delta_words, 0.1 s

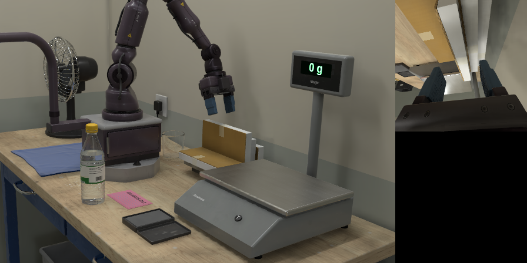R 83 308 1558, 20 94 -28, 81 0 58, 60. Camera 521, 1 24 97, 100 -3 0

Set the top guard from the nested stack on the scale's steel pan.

R down 10 near 1 open 8
